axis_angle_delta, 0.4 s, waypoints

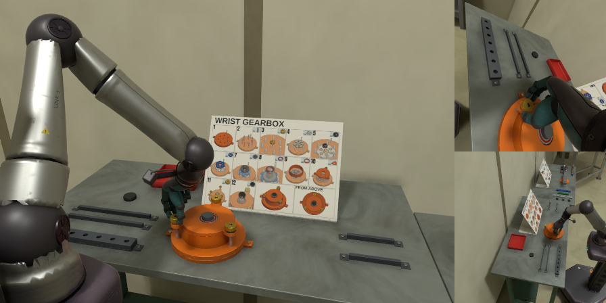R 431 -66 90, 0 -1 -100, 64 76 -1, 30, tips 15 24 124, 24 69 125, 6 69 125, -10 40 64, -21 39 58. Base. Camera -298 -445 586, 89 29 -36, 30 -95 -1

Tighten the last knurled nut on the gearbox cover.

position: -0.2 -0.1 0.0; rotation: 0.01 0.01 1.00 60.3; gripper: 3.1; thumb: 0.0 0.0 0.0; index: 0.0 0.1 0.0; middle: 0.0 0.0 0.0; ring: 0.0 0.0 0.2; little: 0.0 0.0 0.1
base: 0.0 0.0 0.0
